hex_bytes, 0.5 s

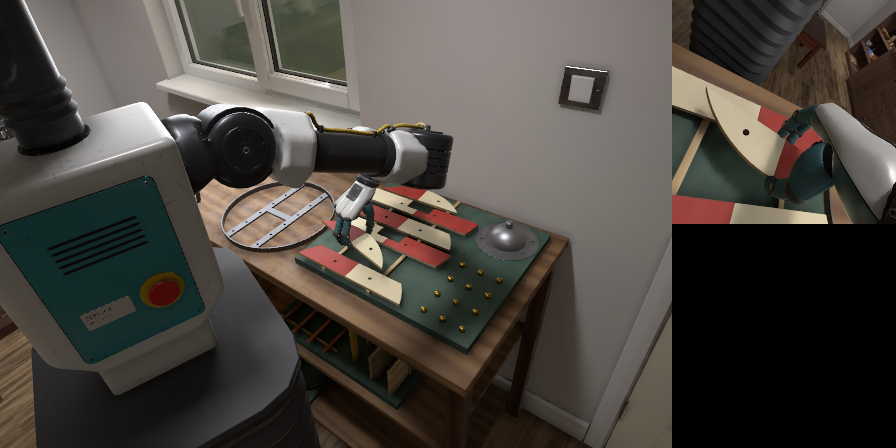R -22 726 897, 2 100 1, -81 2 -58, 50, tips 15 14 124, 24 80 125, 6 80 125, -10 42 56, -22 41 51. Base. Camera 814, -6 60 79, 99 11 0

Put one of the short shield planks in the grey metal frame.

62594B7E5841826C9FA0A800800800800800800800800800800800800800800800800800800
